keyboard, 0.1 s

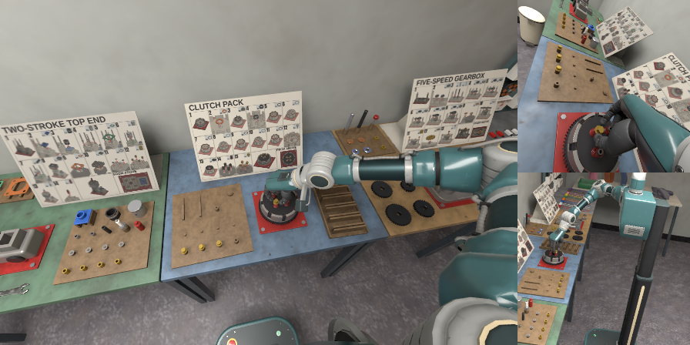R 55 623 357, 1 100 1, -92 0 40, 9, tips 15 30 124, 15 64 126, 7 44 73, -10 40 65, -21 39 59. Base. Head -11 53. Camera 1529, 0 80 60, 100 0 0

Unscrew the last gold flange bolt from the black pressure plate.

> e6 x1
